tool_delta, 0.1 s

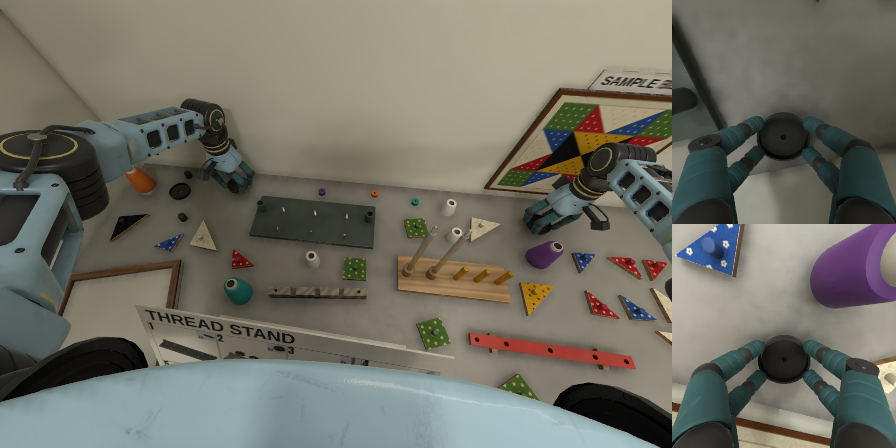R 539 587 357, 0 100 0, -98 0 -22, 40, tips 19 -28 131, 19 28 131, -19 29 131, -19 -28 131. L -289 588 491, 0 100 0, -93 0 38, 40, tips 19 27 131, 19 -29 131, -19 -30 131, -19 28 131. Base. Head 5 59. Camera 623, 0 86 51, 100 0 0

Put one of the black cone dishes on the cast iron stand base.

R500500495500500500485t500510498i500484496m500484496r500516496 L499500495500500500485t500490498i500517496m500518496r500483496 B500500500
